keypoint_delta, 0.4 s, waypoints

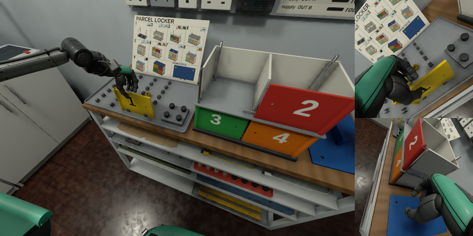R 487 276 183, 0 100 0, -70 0 71, 16, tips 15 25 125, 15 69 125, 6 43 74, -10 40 66, -21 39 59. L -199 353 463, 0 100 0, -48 0 -88, 25, tips 15 -27 125, 22 -67 125, 4 -66 125, -13 -67 121, -28 -69 109. Base. Head 15 40. Camera 477, -3 74 67, 100 4 0

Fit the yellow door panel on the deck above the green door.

R500500500497500503503500496t500500500i500500500m500500500r500500500l500500499 L499504500502501504498501496t500497500i499502500m500502500r500502500l500502500 B500500500
